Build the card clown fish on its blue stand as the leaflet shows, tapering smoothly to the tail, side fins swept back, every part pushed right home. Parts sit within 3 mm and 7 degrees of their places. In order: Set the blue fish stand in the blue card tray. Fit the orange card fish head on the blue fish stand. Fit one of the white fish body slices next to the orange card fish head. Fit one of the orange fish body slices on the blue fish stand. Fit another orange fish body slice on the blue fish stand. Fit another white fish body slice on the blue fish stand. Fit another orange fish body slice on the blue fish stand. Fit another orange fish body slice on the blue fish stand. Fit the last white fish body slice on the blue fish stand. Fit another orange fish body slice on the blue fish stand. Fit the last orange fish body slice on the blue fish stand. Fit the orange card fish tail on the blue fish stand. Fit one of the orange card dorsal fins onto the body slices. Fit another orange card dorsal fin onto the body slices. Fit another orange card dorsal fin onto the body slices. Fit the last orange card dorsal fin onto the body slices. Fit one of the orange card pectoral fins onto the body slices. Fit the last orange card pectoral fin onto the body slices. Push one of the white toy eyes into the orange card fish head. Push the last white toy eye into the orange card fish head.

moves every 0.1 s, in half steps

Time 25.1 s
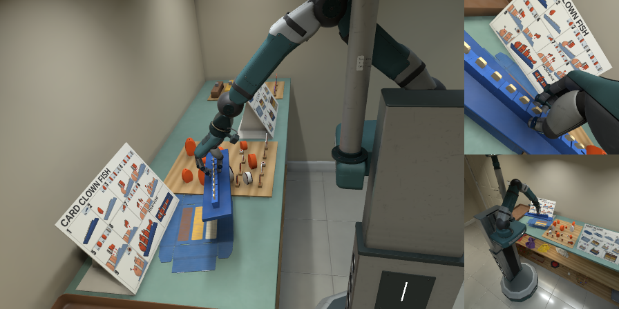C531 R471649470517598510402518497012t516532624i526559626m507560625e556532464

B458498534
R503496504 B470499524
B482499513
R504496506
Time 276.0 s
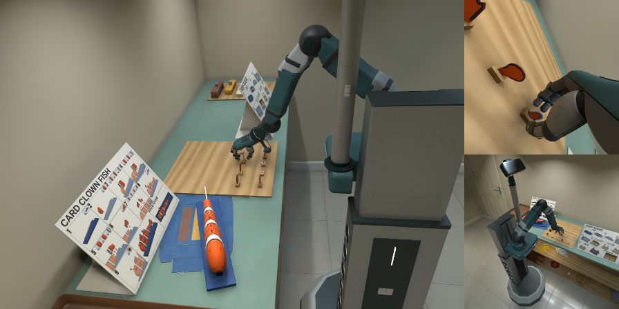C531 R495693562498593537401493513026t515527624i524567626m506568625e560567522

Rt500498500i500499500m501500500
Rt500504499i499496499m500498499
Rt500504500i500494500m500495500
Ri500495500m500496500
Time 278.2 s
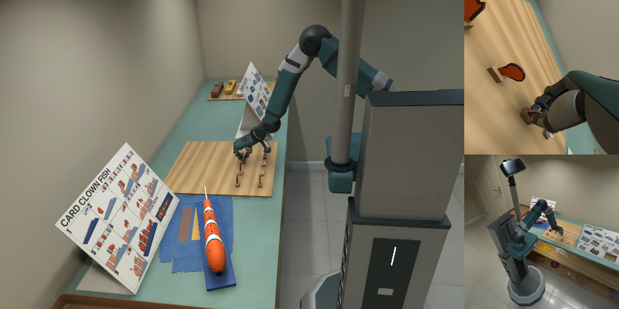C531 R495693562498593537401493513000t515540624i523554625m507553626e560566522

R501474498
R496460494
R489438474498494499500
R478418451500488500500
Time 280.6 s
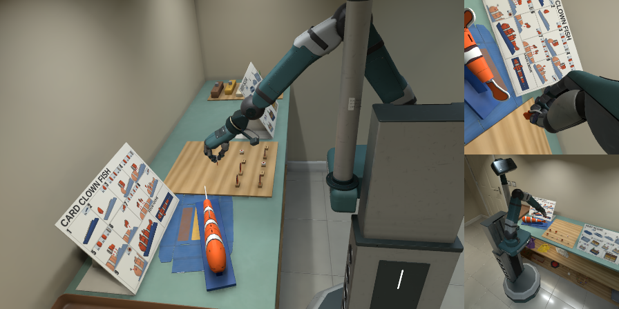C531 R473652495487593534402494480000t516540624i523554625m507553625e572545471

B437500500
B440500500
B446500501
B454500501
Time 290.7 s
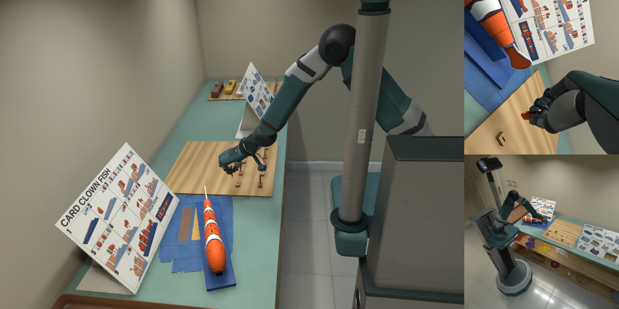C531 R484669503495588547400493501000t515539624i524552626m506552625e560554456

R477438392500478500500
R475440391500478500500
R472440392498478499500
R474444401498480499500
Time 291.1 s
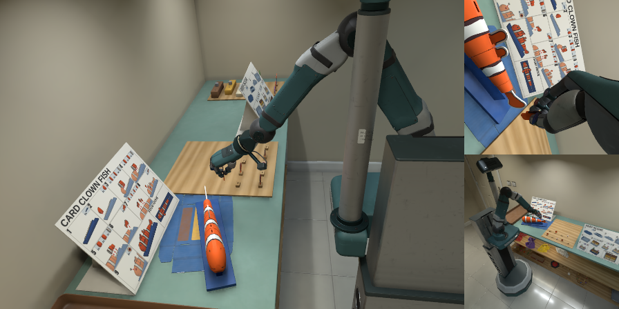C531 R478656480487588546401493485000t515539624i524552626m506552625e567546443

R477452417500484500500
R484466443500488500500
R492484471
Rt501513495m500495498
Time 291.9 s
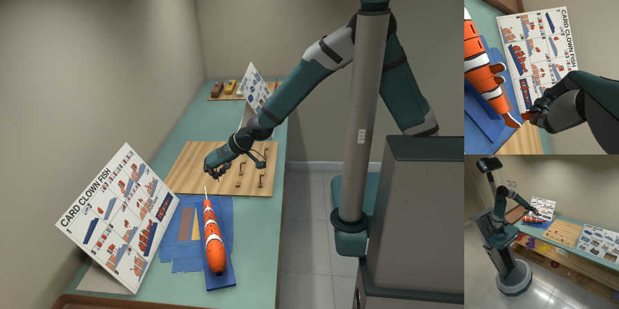C531 R475650471484588545403493478000t515539624i524552626m507552626e572543438

B491500500
R501500498500500500500 B477500500
B462500501
B451500501
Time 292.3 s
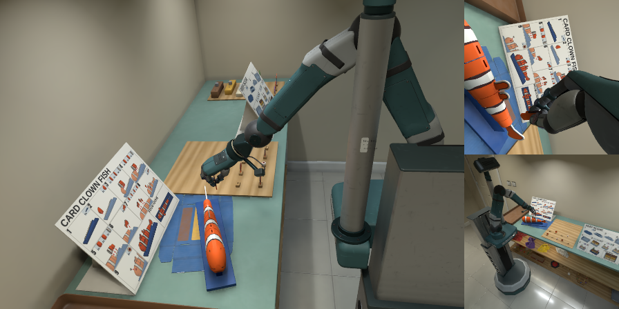C531 R473650459484588545403493478000t515539624i524552626m507552626e570543429

B447500501
B449500500
B458500500
B472500500
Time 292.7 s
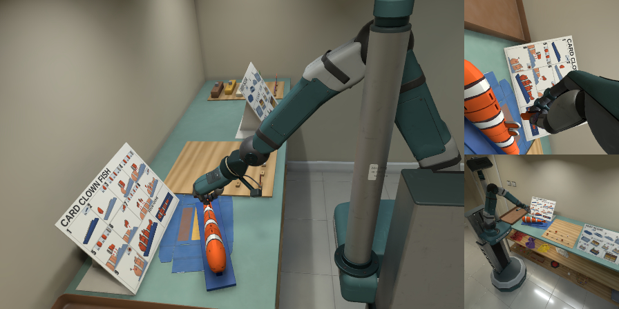C531 R470650438484588545403493478000t515539624i524552626m507552626e567543408

R500500504 B488500500
hold
hold
hold
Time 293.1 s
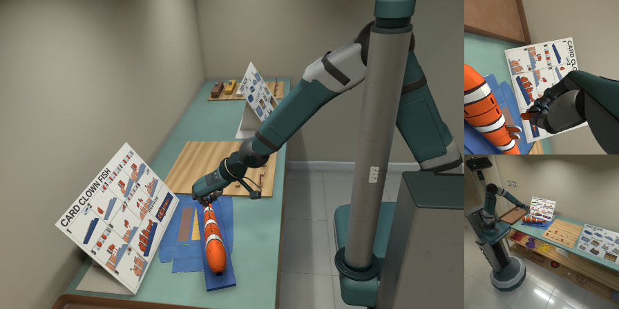C531 R470650438484588545403493478000t515539624i524552626m507552626e566543405

hold
hold
hold
R502524492499500502500
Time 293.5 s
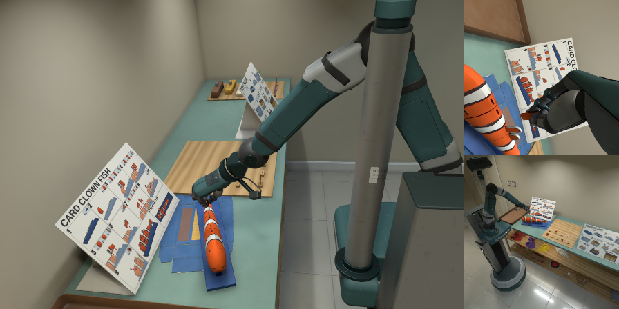C531 R469650437483588545403493478000t515539624i524552626m507552626e566543405

R503548486498500504500
R501556489498500504500
R500548496
R502530496
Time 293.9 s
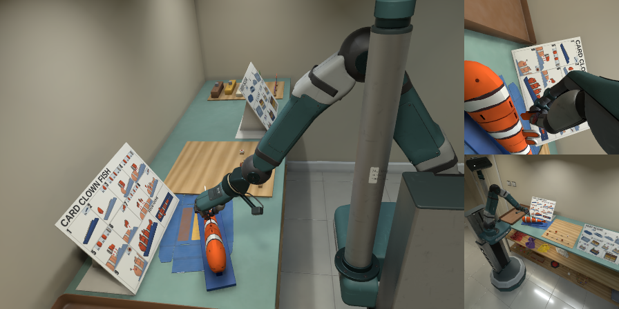C531 R470662435482588544403491478000t515539624i524552626m507552626e559546406

hold
hold
hold
R500502500501500503500
R501506498500500504500
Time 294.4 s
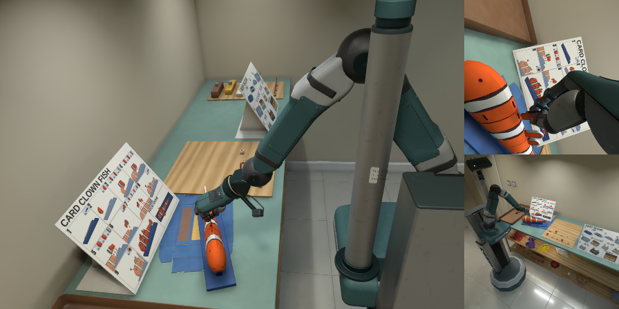C531 R470662435481588544403490478000t515539624i524552626m507552626e558547407

R499510497500502504500
R498512499
R500514500
R500512500500500500500
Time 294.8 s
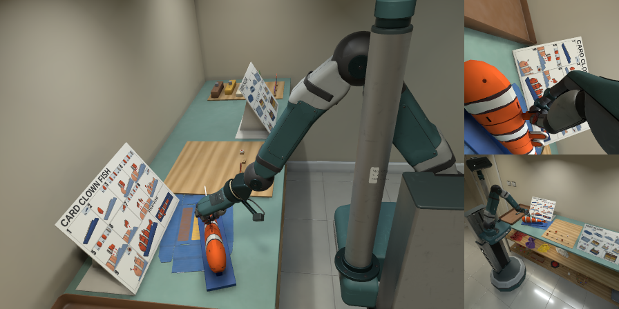C531 R469665435480588544403488478000t515539624i524552626m507552626e556548407

R500510500
R500510500t501512496m499493497
R500508500
hold
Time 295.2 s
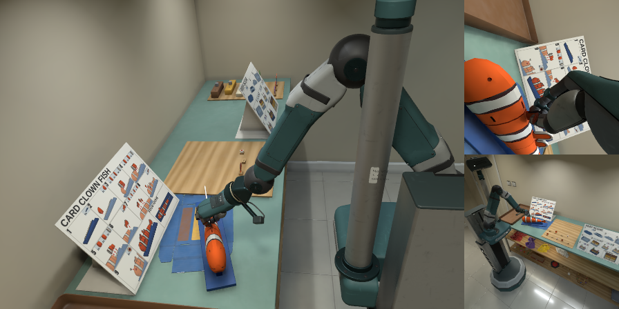C531 R469667435480588544403488478000t515539624i524552626m507552626e555549408

hold
Rt501506498i499497499m500497499
R503502499t500501500i500501500m500501500
Rt500498500i500502500m500502500
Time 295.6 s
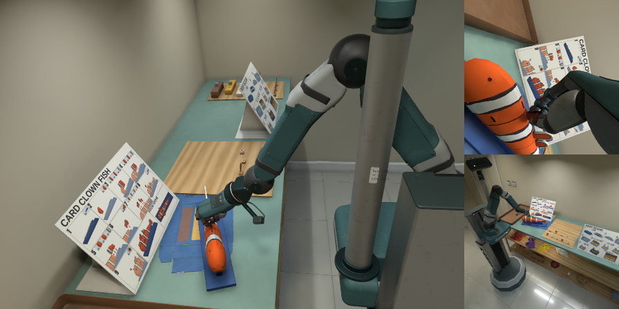C531 R470667435480588544403488478000t515538624i524552626m507553626e555549408

Rt500496500i500504500m500504500
Rt500490500i500512500m500511499
Rt500489500i500514500m500512499
Rt500494500i500509500m500508500
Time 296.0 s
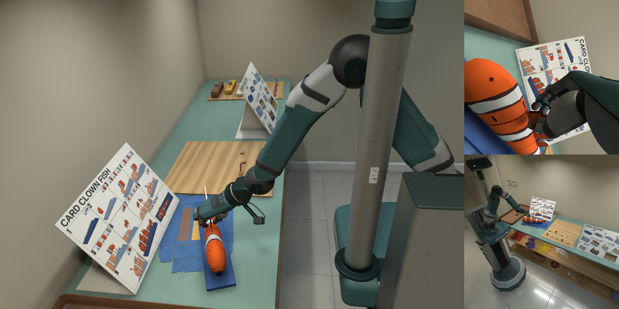C531 R470667435480588544403489478018t515530624i524563626m507563625e555549408

Rt500499500i500503499
hold
Ri500499500
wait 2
R500488500
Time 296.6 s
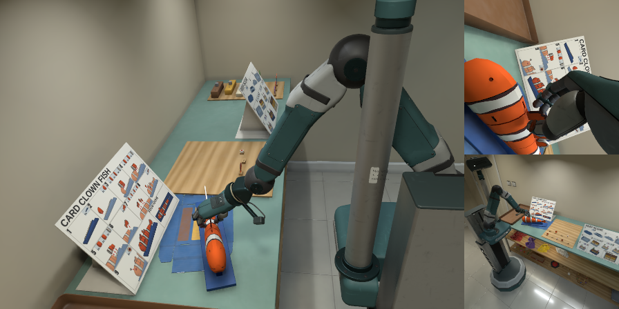C531 R470667435480588544403489478022t515528624i524565626m507566626e555549408

R498468499
R509448505498502499500
R526436515496508498500
R550446534495514497500
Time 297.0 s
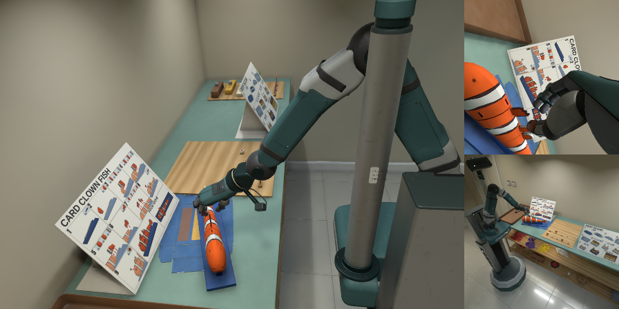C531 R473656437482588543402489482022t515528624i524565626m507566626e563544406

R575472551491522495500
R587490562489528495500
R589498568488530494500
R581500561489530495500
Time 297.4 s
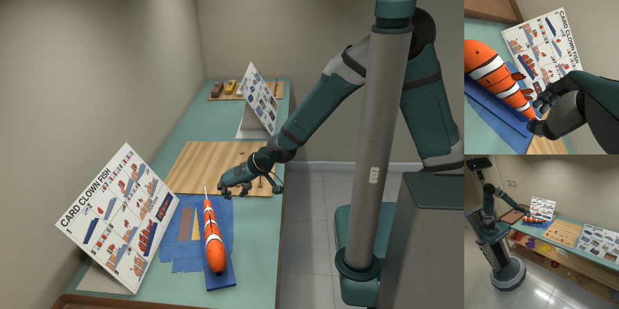C531 R492653449493592538400491503022t515528624i524565626m507566626e575539406

R569500553491526495500
R550500539495518497500
R526500520
hold
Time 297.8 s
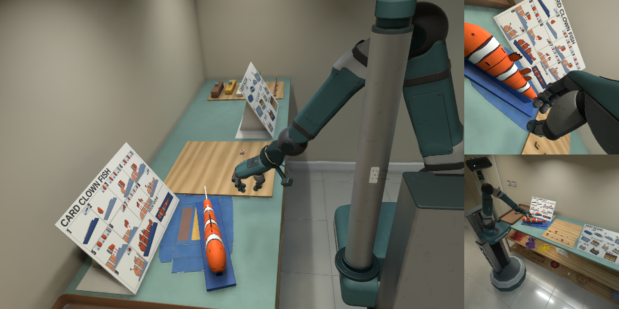C531 R500653454498594535401493514022t515528624i524565626m507566626e580538407

hold
hold
hold
hold
B505500500
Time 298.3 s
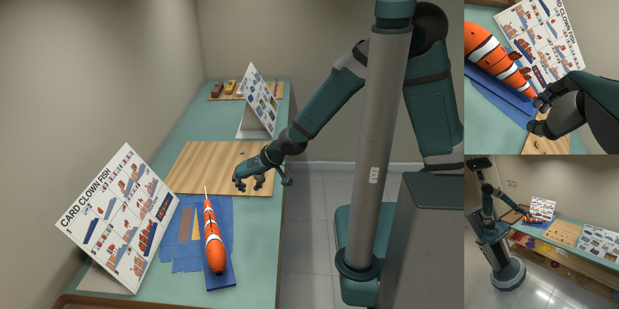C531 R500653455498594535401493514022t515528624i524565626m507566626e580538407

B513500500
B522500500
B531500500
B539500500
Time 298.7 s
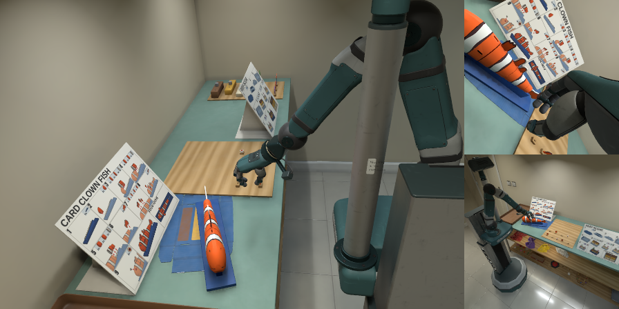C531 R502653463498594535401493514022t515528624i524565626m507566626e581538415

B546500500
B553500500
B559500499
B564500499
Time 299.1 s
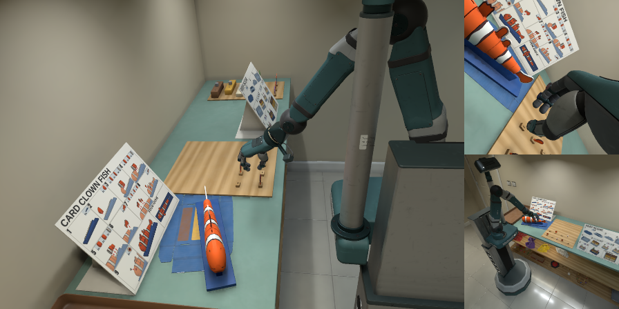C531 R506653486498594535401493514022t515528624i524565626m507566626e585538438

B567500500
B569500500
B570500500
B569500500
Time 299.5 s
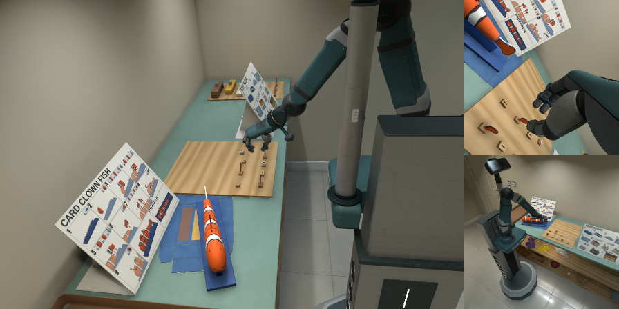C531 R510653515498594535401493514022t515528624i524565626m507566626e590538467

R502500501 B568500500
B565500499
B561500499
B556500500
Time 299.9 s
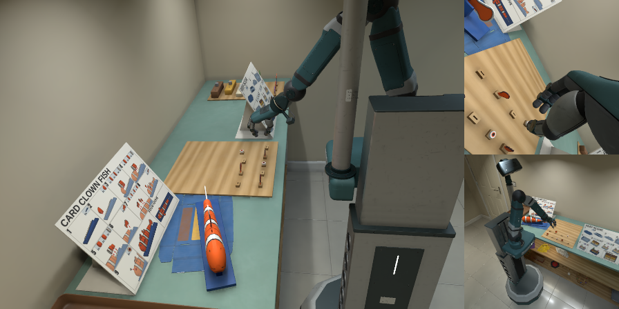C531 R516653543498594535401493514022t515528624i524565626m507566626e595538495

B550500500
B542500500
B534500500
B526500500
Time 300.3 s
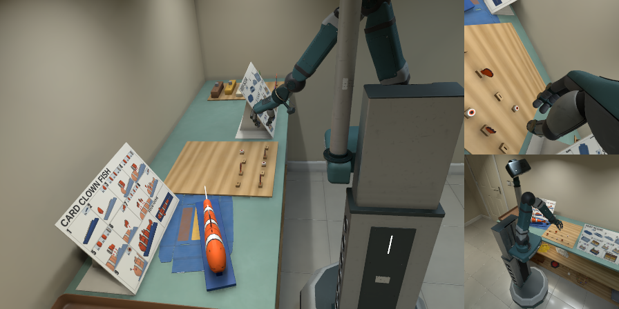C531 R519654562498594535401493514022t515528624i524565626m507566626e598538514

B517500500
B508500500
hold
hold
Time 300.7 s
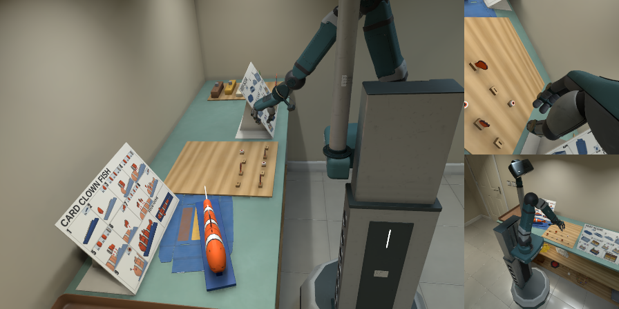C531 R519653566498594535401493514022t515528624i524565626m507566626e599538518

hold
hold
R502522501t500491500i500509500m500509500
R501550503t500480500i500519500m500518500
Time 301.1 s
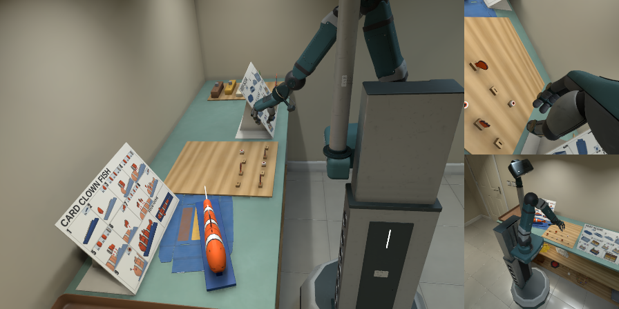C531 R520655566498594535401493514026t515527624i524567626m507568626e597538519

R500582504i500518500m500518500
R503604504
R504604502502500501500
R504592502
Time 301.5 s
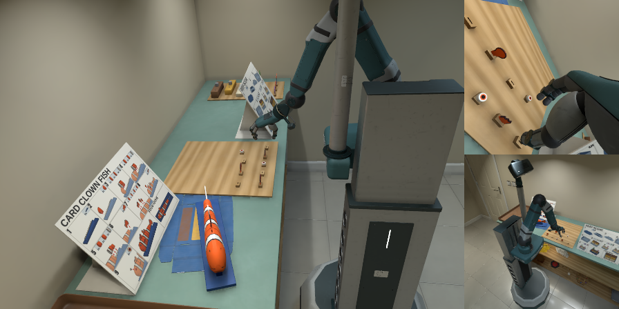C531 R520675567499593535401493514061t515509624i524585626m507585626e582547528

R504570502
R501548503
R500524500
R500508500
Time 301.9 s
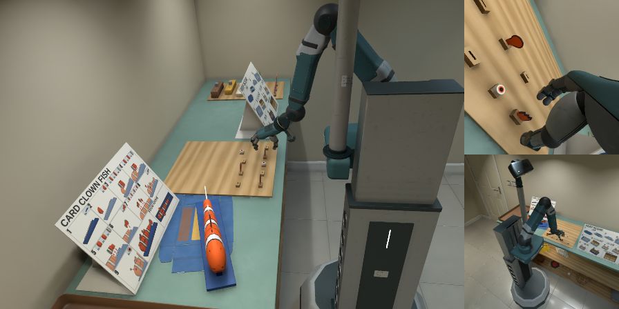C531 R520686568499593536401493514062t515508624i524585626m507585626e573554534

hold
hold
R497512501501498498500t500507500i500495500m500494500
R496524504t500513500i500489500m500488500
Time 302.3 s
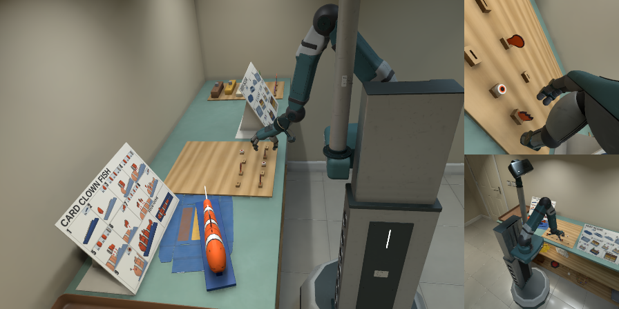C531 R520688568499593536401493514059t515510624i524584626m507584626e572555534

R497528505499500497500t500512500i500489500m500487500
R499524502t500511500i500488500m500487500
R501514498t500509500i500494500m500494500
Rt500503500i500493500m500494500
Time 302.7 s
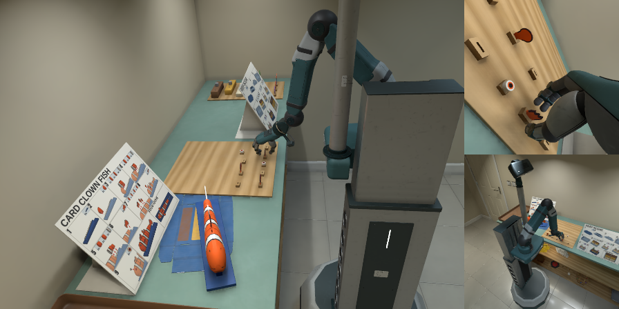C531 R519693568500593536401495514030t515524625i524570626m507569626e569559537

R500502500t500503500
Rt500502499i500497499m500497499
Rt500504500i500494500m500494500
Rt500504500m500494500
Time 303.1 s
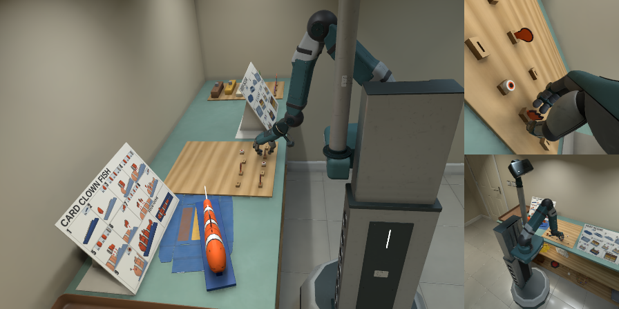C531 R519693568500593536401495514021t515528624i524565625m507564626e569559537

Rt500504500i500495500m500494500
Rt500504500i500493499m500494499
Rt500504500i500494500m500494500
Rt500504500i500495500m500495500
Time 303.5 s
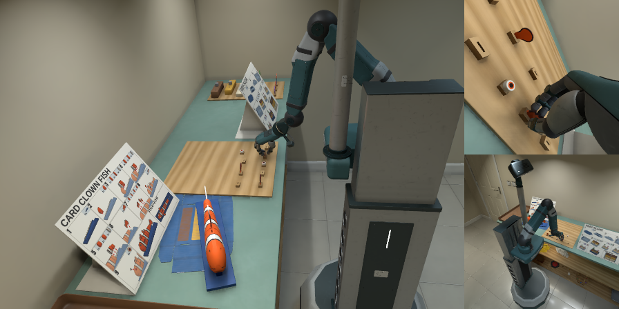C531 R519693568500593536401495514009t515533624i524557625m507556625e569559537

Rt500505500i500495500m500495500
Rt500505500i500495500m500496500
Rt500505500i500498499m499499499
Rt500505500i499500499
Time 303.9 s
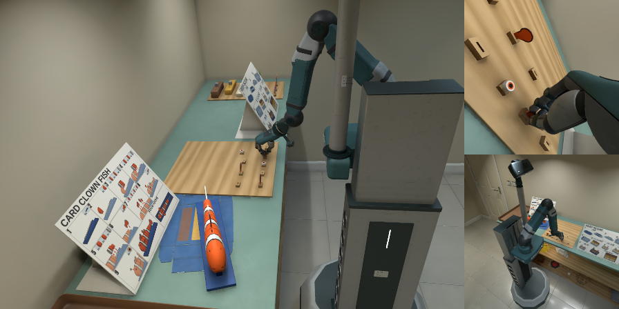C531 R519693568500593536401494514001t515537625i524553626m507553626e569559537

Rt500503499i499496499m499496499
Rt501507497i498493498m500493497
Rt501511495i498490497m500491496
Rt501512495
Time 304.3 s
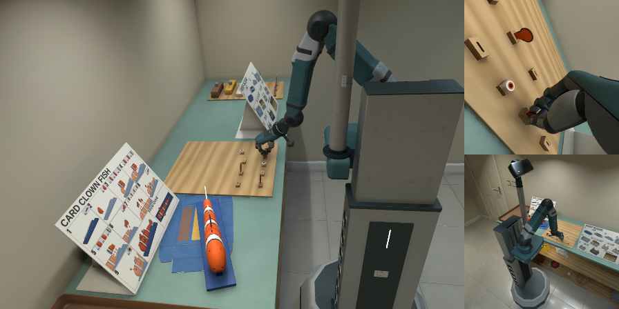C531 R519693568500593536401495514000t515538624i524552626m507552625e569559537

hold
hold
R503498499
R502492501
R502484501
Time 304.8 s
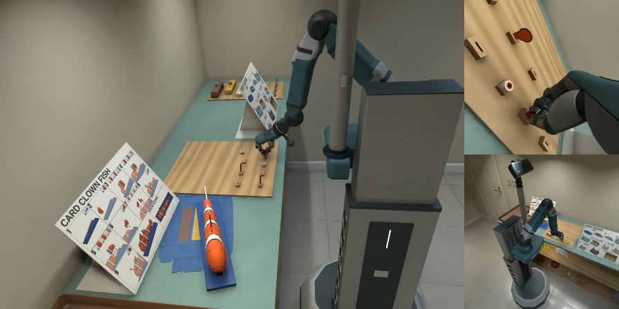C531 R519692568500593536401495514000t515538624i524551626m507551625e569559537

R500470500
R495454493502498501500
R484432469502490501500
R472416441502482501500
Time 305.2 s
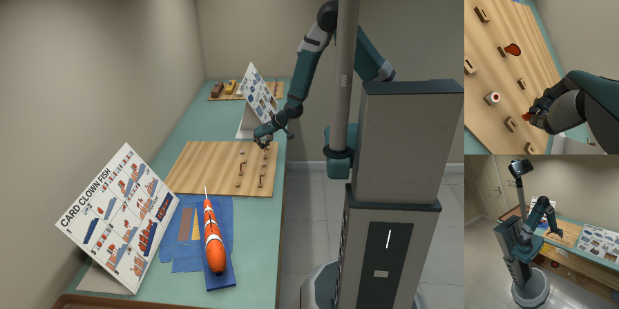C531 R517680564498593537401494509000t515538624i524551626m507551625e575552531

R462416420500478500500
R455424408500474500500
R453432402502472501500
R453438402502474501500
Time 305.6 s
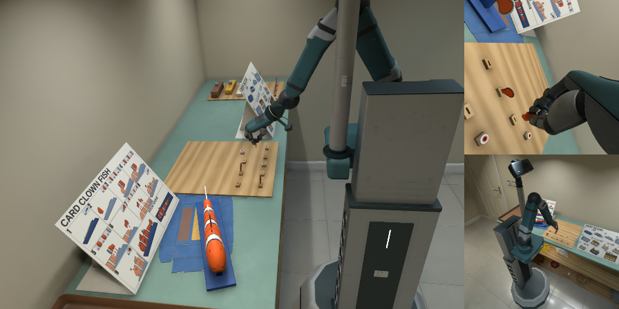C531 R508664545490592537401494489000t515538624i524551626m507551625e585543518

R458444416500478500500
R465454433500482500500
R478474460
hold
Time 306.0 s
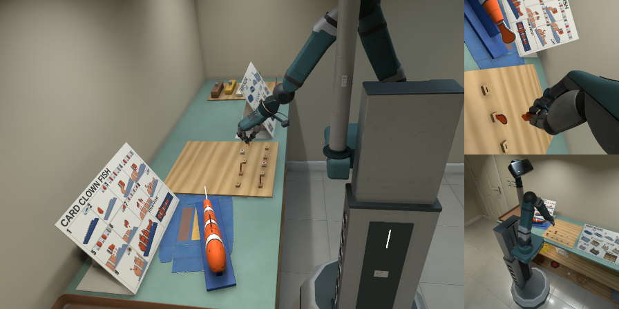C531 R501656534487592536402494479000t515538624i524551626m507551625e590540512

hold
hold
hold
hold
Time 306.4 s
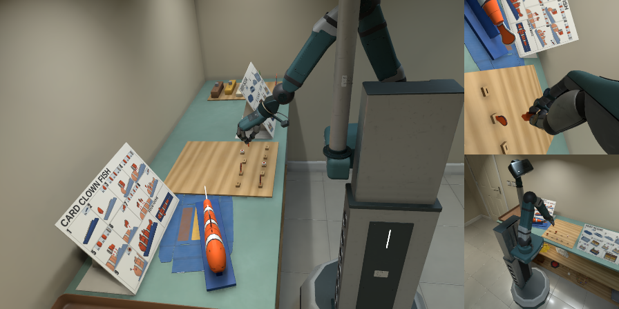C531 R501656534486592536402494479000t515538624i524551626m507551625e590540512

B498500500
B492500500
B482500500
B473500500
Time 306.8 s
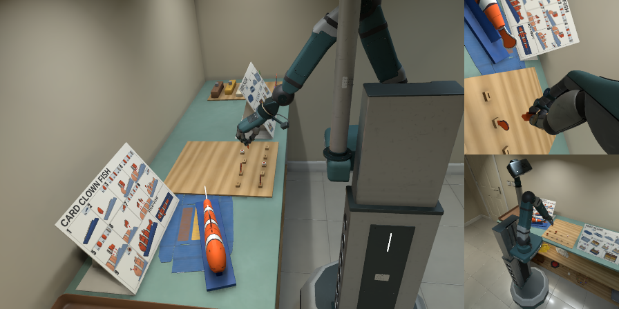C531 R500656529486592536402494479000t515538624i524551626m507551625e590540508

B464500500
B456500500
B449500500
B443500500
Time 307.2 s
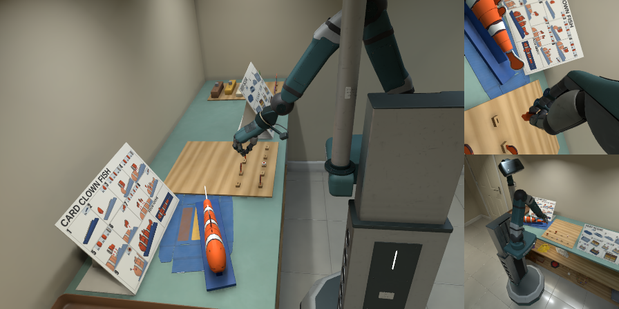C531 R497656509486592536402494479000t515538624i524551626m507551625e587540490

B438500500
B434500500
B432500500
B431500500
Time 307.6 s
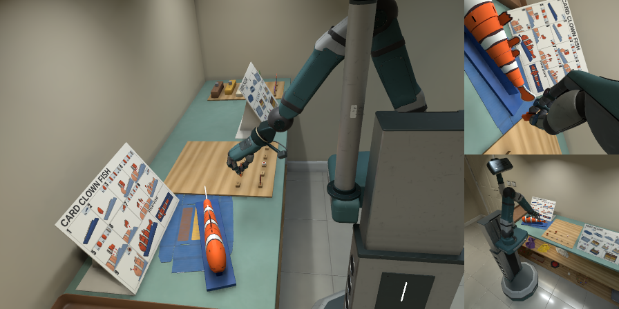C531 R492656481486592536402494479000t515538624i524551626m507551625e582540463

B431500500
B432500500
B435500500
B439500500
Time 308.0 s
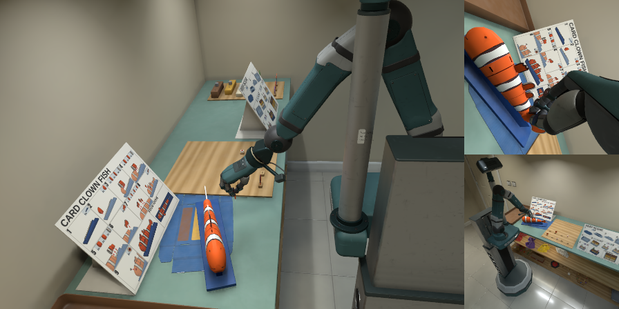C531 R487656452486592536402494479000t515538624i524551626m507551625e577540434

B445500500
B451500500
B458500500
Rt502513496i498494498 B466500500
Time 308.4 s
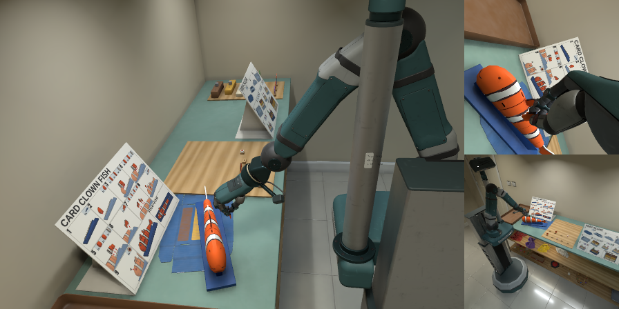C531 R484656432486592536402494479000t515538624i524551626m507551625e573540412

B476500500
B485500500
hold
hold
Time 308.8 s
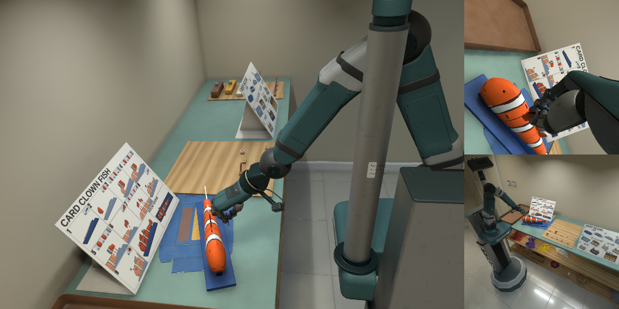C531 R483656427486592536402494479000t515538624i524551626m507551625e572540405

hold
hold
hold
hold
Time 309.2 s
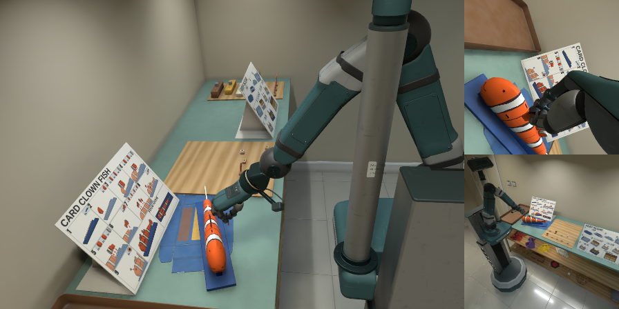C531 R483656427486592536402494479000t515538624i524551626m507551625e572540405

hold
R497478501
R486458502
R454460506496502503500m498494497
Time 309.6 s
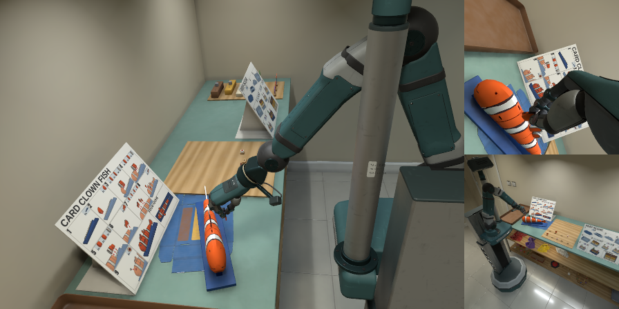C531 R481651427486592536402493479000t515538624i524551626m507551625e575539404

R427480510496504504500
R437520509
R469554504499502502500
R493558501
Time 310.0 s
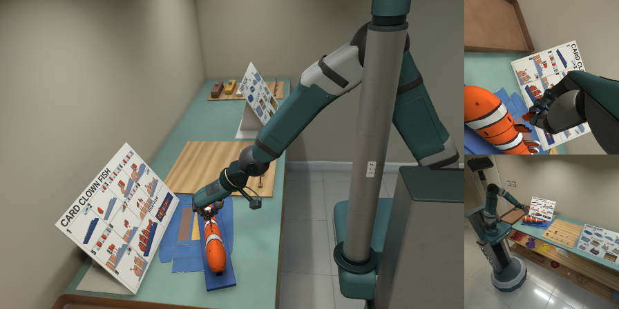C531 R470657429486593534402491482000t515538624i524551626m506551625e565543407

R500546500
R500526500
Rt501513495m500495498
R503500499
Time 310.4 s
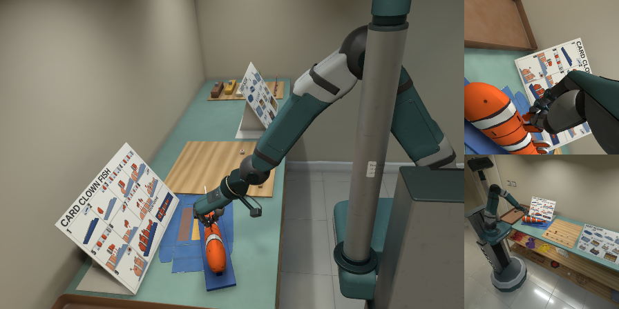C531 R470661429485593534402491482000t515538624i524551626m506552626e560546408

hold
R500500500500500500500
hold
R501502498499500502500
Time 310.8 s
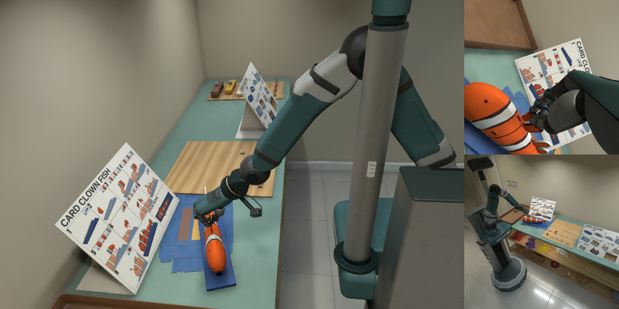C531 R470661429485593534402491482000t515539624i524551626m506552626e560546408

R503508499500502504500
R503510499499502506500
R503512499499502506500
R503512499
